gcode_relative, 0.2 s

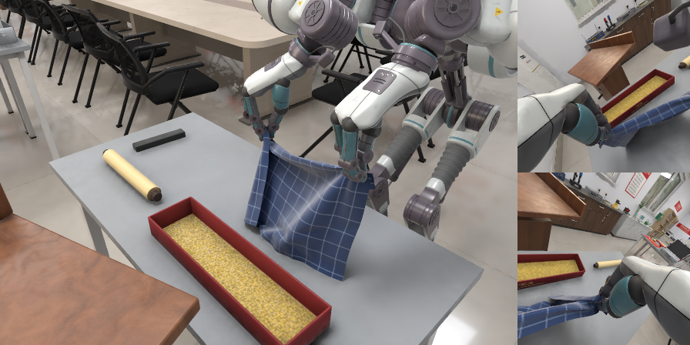R 789 2 966, 0 -1 -100, 66 -76 1, 0, tips 20 52 153, 31 64 155, 5 61 155. L 829 263 1013, 0 -1 -100, -100 8 0, 0, tips 19 -49 154, 29 -63 155, 5 -60 154. Base. Camera 1303 580 1363, -54 -64 -55, -76 65 -2

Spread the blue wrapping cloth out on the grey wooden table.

T1 G91 G1 X-11.4 Y2.2 Z-0.7 A0.0 B0.3 C1.7 S0.0
T2 G91 G1 X-18.2 Y5.8 Z-4.9 A0.0 B-0.4 C1.1 S0.0
